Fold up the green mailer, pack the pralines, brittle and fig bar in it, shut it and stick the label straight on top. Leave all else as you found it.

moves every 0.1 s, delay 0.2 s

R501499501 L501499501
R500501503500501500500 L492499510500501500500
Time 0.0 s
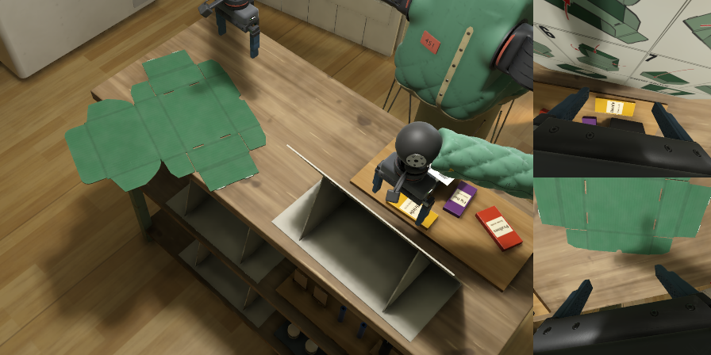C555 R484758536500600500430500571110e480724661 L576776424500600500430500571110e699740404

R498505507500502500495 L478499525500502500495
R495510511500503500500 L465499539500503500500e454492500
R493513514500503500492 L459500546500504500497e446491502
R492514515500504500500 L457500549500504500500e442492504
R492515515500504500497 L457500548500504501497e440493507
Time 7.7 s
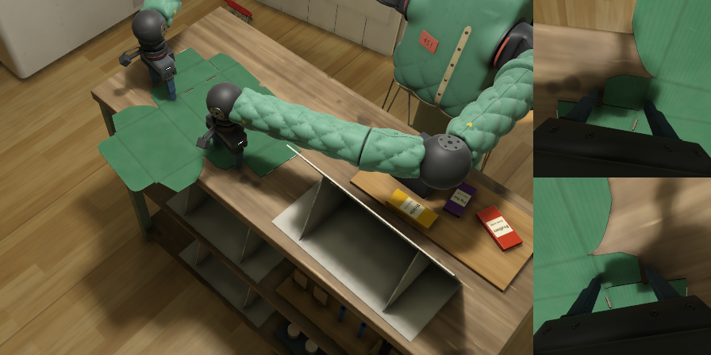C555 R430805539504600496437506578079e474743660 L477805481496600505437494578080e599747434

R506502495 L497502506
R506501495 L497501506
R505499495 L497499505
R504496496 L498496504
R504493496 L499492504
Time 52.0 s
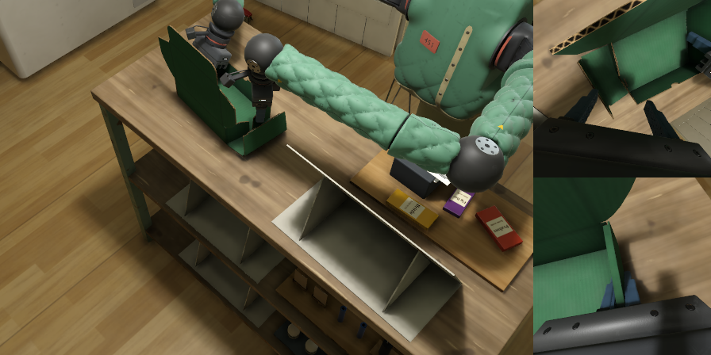C555 R453802545457583465437500577009e486753690 L498776499491597523484476596091e613738426

L504500494505470499500
L504504492507472501505
L505519485513483507500e527529477
L506535480517495513500e533555470
L503545487515500512500e525561476
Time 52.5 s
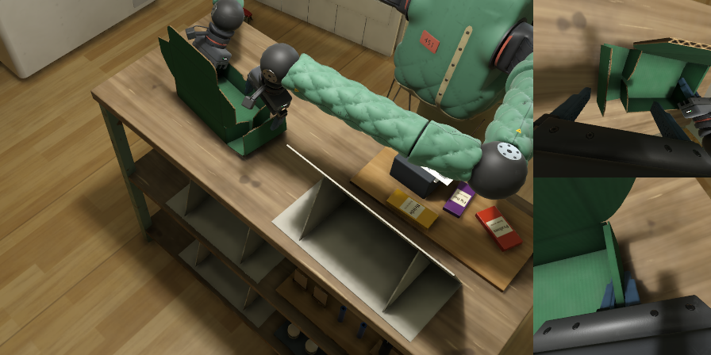C555 R453802545457583464437500577009e486753690 L500779495476593529442463572105e624740419

L496542502510501508500e506549490
L491528513505500504500e493527500
L490511515
L492500512501500501500
L494496509502500502500
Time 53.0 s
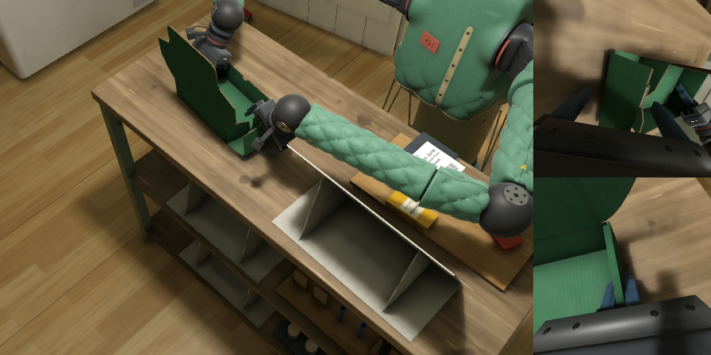C555 R453803545457583465437500578009e486753690 L497796495465583543447444564105e628759413

L497490505503500503500
L499482503505500504497
L499476503506500505500
L497476505507500506500
L494478509507500507496
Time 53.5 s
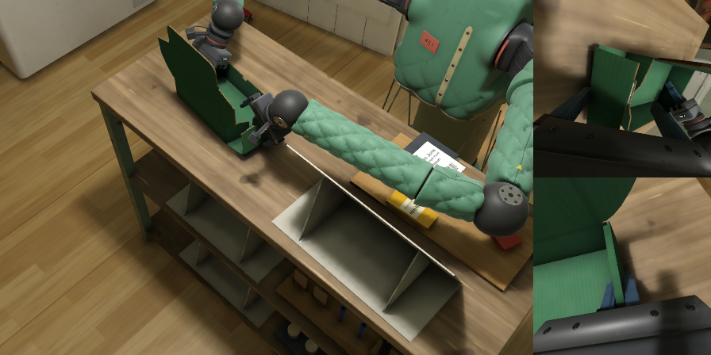C555 R453803545457583465437500577009e486753690 L495790498460578549451437560102e628761413

L492482511507500506490e494511502
L491486513507500505500e491509504
Re499498498 L490491514506500505475
L493501510
L497506504501500501472
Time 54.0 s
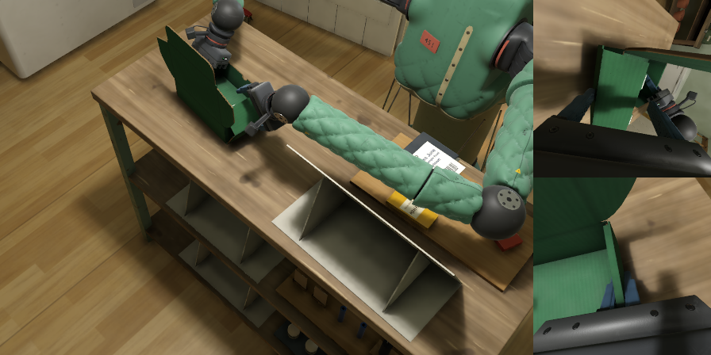C555 R453803545457583465437500578009e486753690 L490782504453567558458426552071e626764414

L500510499
L501509497499500499500
L500507498495500496500
L498503501491500494500
L497503502486500489500
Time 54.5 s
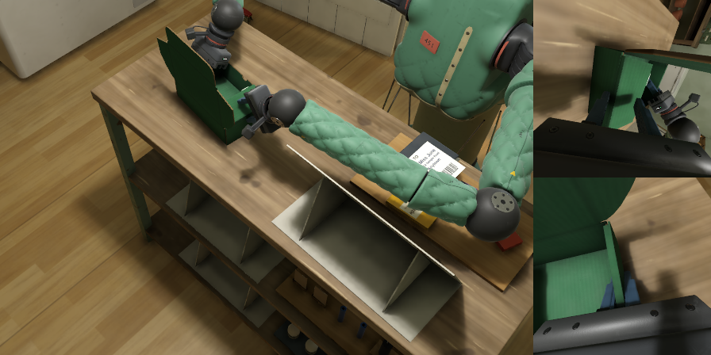C555 R453803545457583465437500578009e486752690 L489786504455569556456428554044e624765415

L497507501481500484500
L496510500477500481500e459453533
L497512499473500479500e455450541
L498513499469499481500e455451547
L499513498466498486491
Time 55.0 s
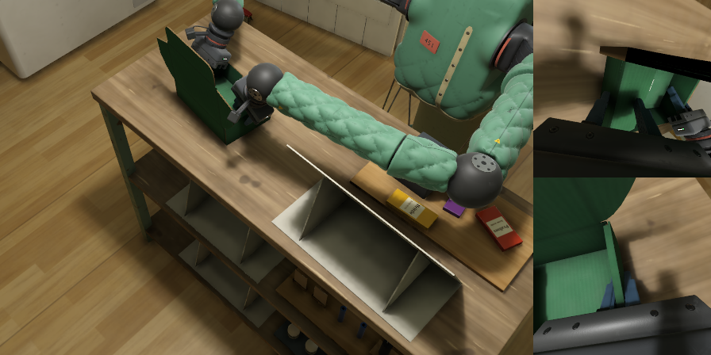C555 R453803545457583465437500578009e486752690 L486791504479594526441467573043e608743428

R501501500 L502509495472498498500
L505505492481499510490
L506505490484500517482
L505506493484500519481e508482502
L504508495484500519500
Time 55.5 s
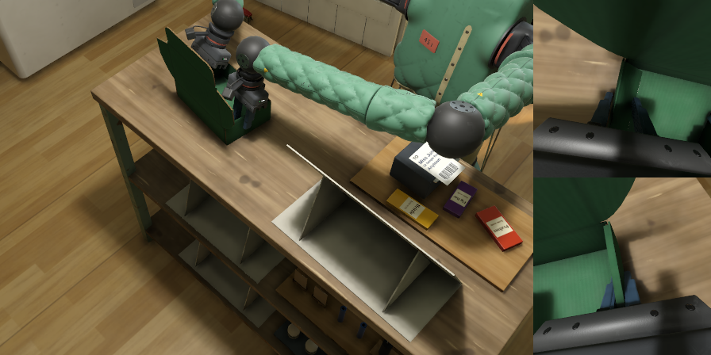C555 R453803544457583465437500577009e486751689 L487797502477596482437500578024e602725439

L503509497485500517500
L503508498491500510500
L502504498
hold
hold
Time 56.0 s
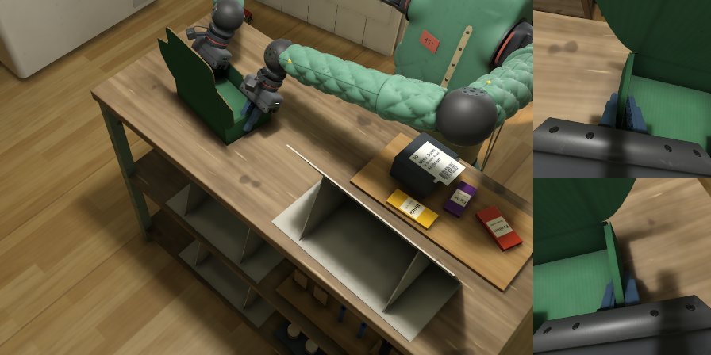C555 R453803545457583465437500578009e486752689 L487799501455582465437499578016e604719441

hold
L502500497499499500497
L503500497
L503500496
L503502496500500499497
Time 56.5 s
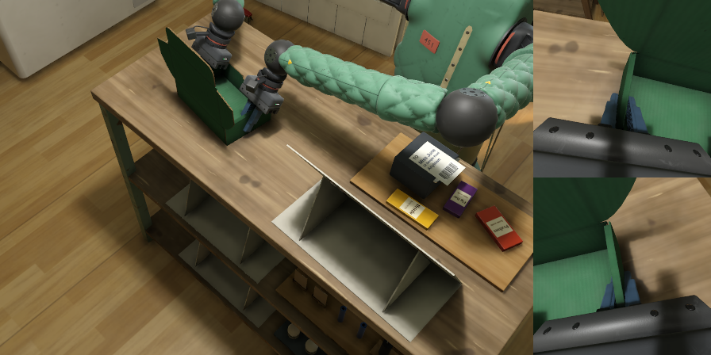C555 R453803545457583465437500578009e486752689 L488799501455582464437499578014e604719441

L503506497
L503511497499499499497
L502514497e492508503
L502516497499500499497e492509502
L502519497499500500500e492512501
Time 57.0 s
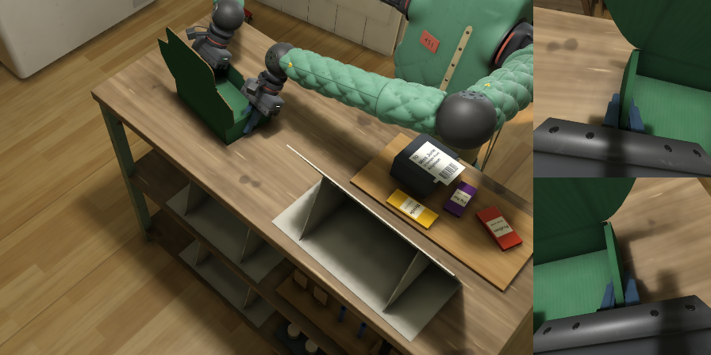C555 R453803544457583465437500578009e486752689 L488802500455582464437499578010e604720440

L502522497e493514499
L501521497
L500520497
hold
L500519496
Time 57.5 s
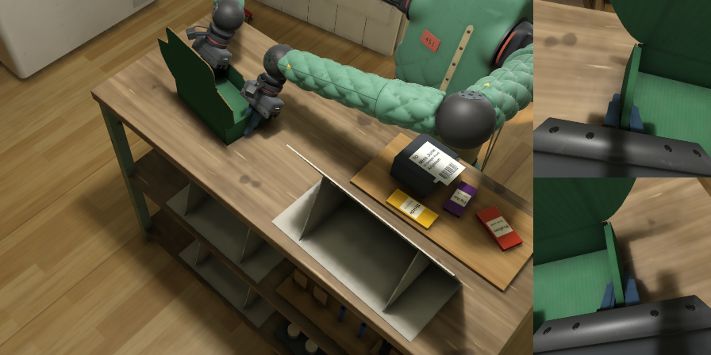C555 R453803545457583465437500578009e486751689 L488803501458584467437500578009e603721440

hold
hold
R498496499498500502517 L499503496496500504517
R497488499500500501500 L499487498497500503500
R500473502506500494500 L502469500503500497500e503490503
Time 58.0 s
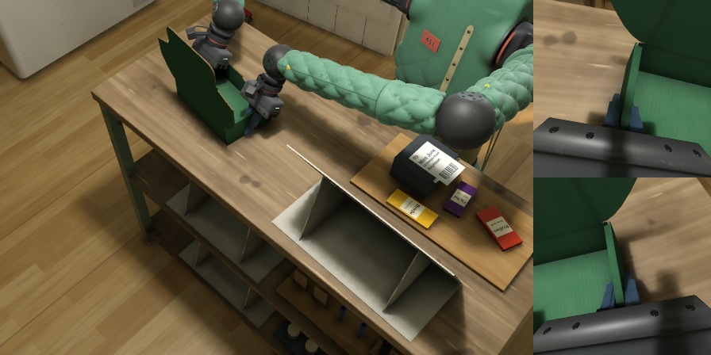C555 R453803544457583465437500578009e486752689 L489803501459585467437500578009e604721440

R508457506512500485500 L509455505510500488500
R513447508517500479500 L514450507515500482500
R512445509518502477519 L519453505517500479503
R506453509510512480500e495473476 L532467494514500483500e510505488
R500462510503523485503e499482488 L546481482510500488504e526505477
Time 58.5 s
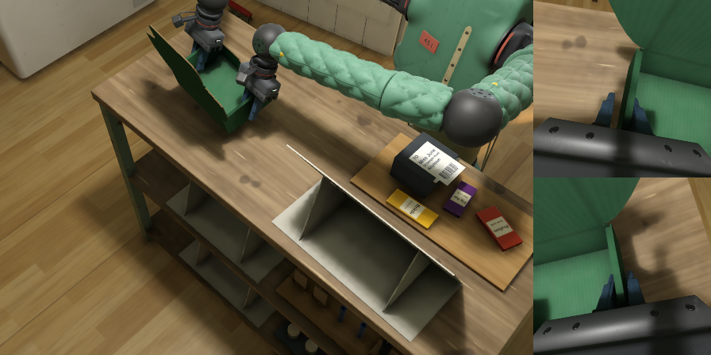C555 R455782547481597485438500578028e483740680 L493783502481597484437500577029e607718439

R497465511500529488500e501489494 L554490476508500491500e536507471
R496466510499529489503e500492495 L557493474507501492503e539510470
R495467510499529489500e500492496 L558495473505505494500e542512470
R494469509499529489503e500492495 L557497472503510495504e544513472
R492471506499530489500e500492493 L556499471502516496500e546515473
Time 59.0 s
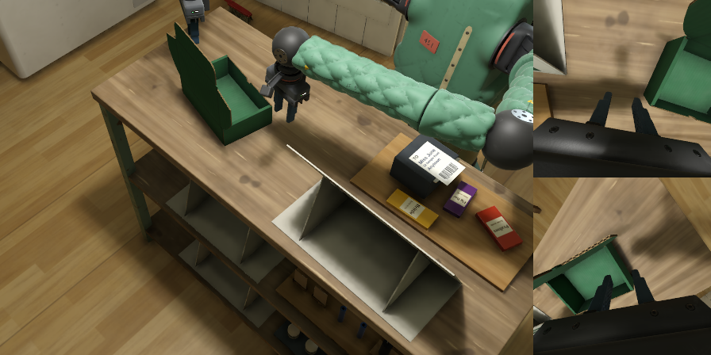C555 R453763553500600490484510598034e484733678 L520777490497600498439499579036e629719424

R489476502499529489500e498492490 L556500471501522498503e548517475
R485482496499529489500e497492487 L555500471500524499500e550518476
R482488491499529489505e495492483 L556500471500524499504e551519479
R478494486499529489500e494492479 L555500471500524499500e553519481
R475498483499529489503 L555500471500524499503e555520484
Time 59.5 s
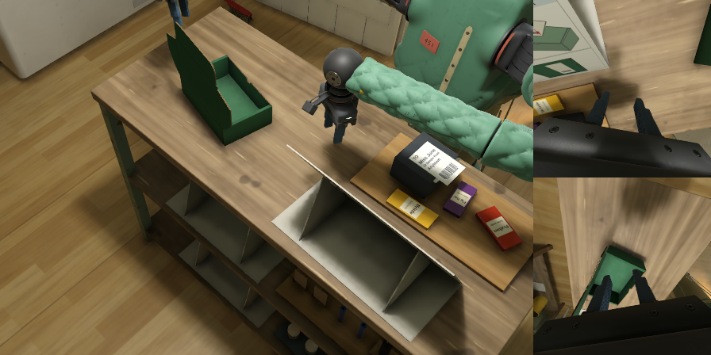C555 R445752552515598484540509591042e484729675 L549777474499600500473500596047e659726410

R474499482499528490500 L556500471500524499500e557520487
R478499483499525491500 L556500472500524499504e557521490
R487499489499516495500 L557500471500524499500e560522493
R497499496 L556500471500524500503e559521498
L556500471500524500500
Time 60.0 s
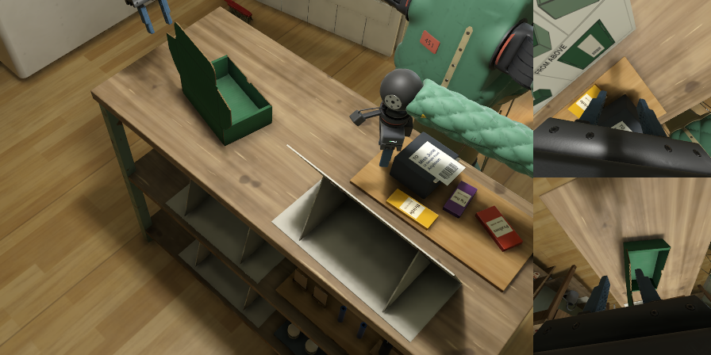C555 R433752544522594474577500563045e482726667 L578777458500600500518500598054e692736404

L556499471500524499504
L555500471500524499500
L554501471500524499504e558521511
L555500471500524499500e558519515
R501498501 L556500471500523499503e557520518
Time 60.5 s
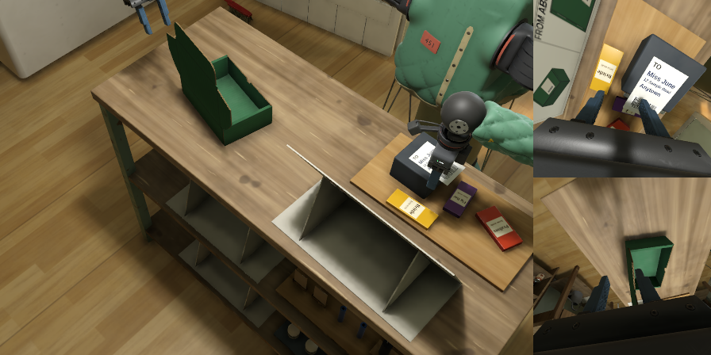C555 R433752544521594473577500563045e482726667 L608778443499600500559500581065e727748408

L554503472500523500500
L553509472500523500500
L546521476500521499500
L537532481500517499500
L522536489499510500500
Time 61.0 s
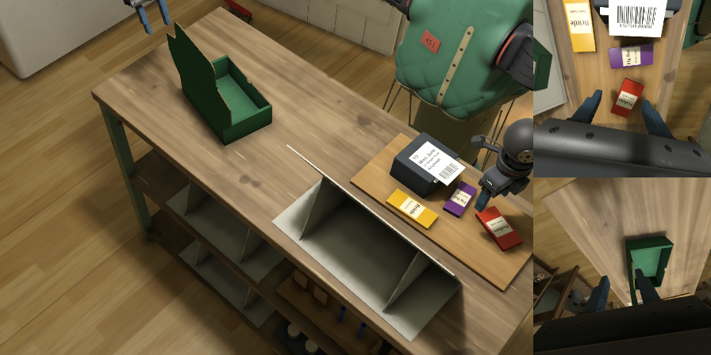C555 R433752544521594473577500563045e482726667 L636783428500600501587500549068e757760420

L509531496499503500503
L502519500
L501508500
hold
L500499501
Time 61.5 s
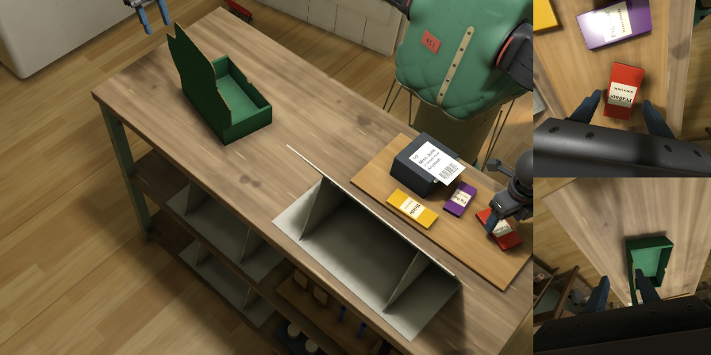C555 R433752544521594474577500563045e482726667 L642796424500600500591500541071e765765425

hold
hold
hold
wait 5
L501506501
L501513502
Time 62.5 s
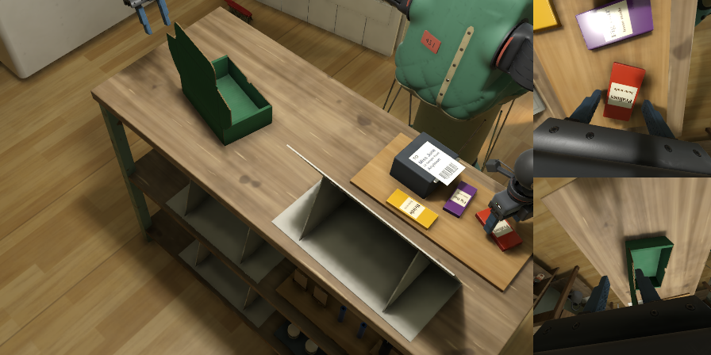C555 R433752544521594474577500563045e482726667 L641796425500600500591500541071e765765425

L501513501
L501508501500500500477
L501503501
hold
hold
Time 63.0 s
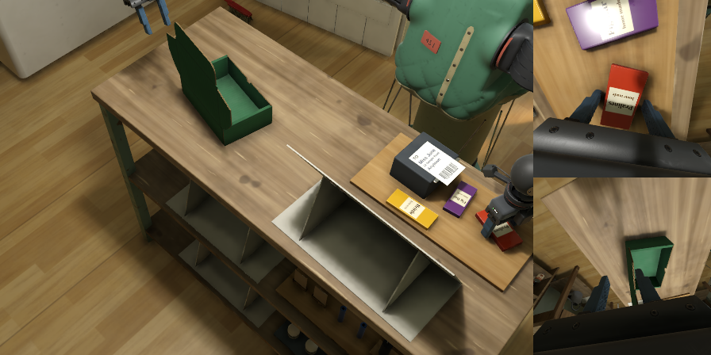C555 R433752544521594474577500563045e482726667 L641802425500600500591500541063e766766425

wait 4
L500496500
L500481500
L500464501
L499449502e488486492
R501499502 L494442505500499500500
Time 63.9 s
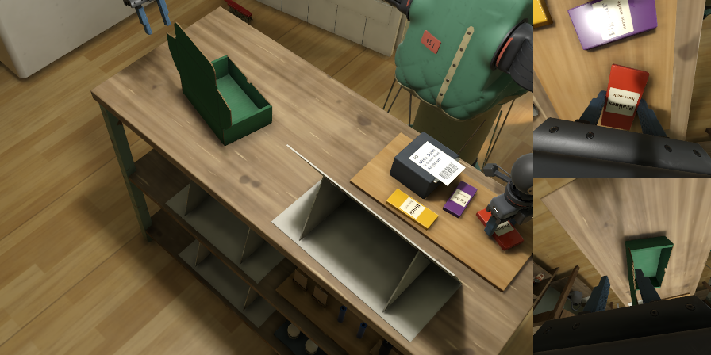C555 R433752544521594474577500563045e482726667 L641797425500600500591500541054e765765425

L476456516500492500500
L457479527500485500500
L446493533500482500500
L445498534500481500500e437476474
L445499536500481500500
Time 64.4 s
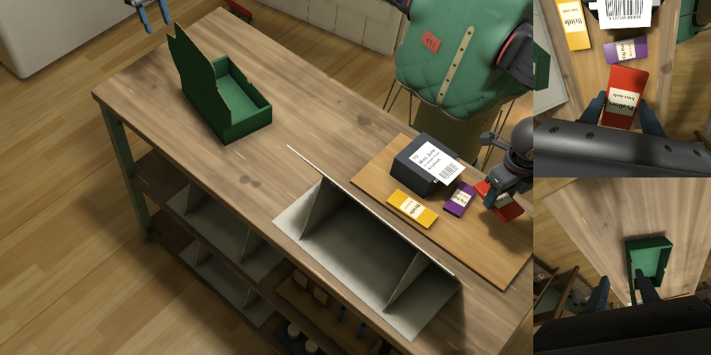C555 R433752544521594474577500563045e482726667 L628777433500600500584500554054e745755414

L447498535500482501500
L447499535501482501500e432481484
L447499534501482501500e431479489
L446499534500481501500e429479493
R501498500 L445499534500481501500e428481497
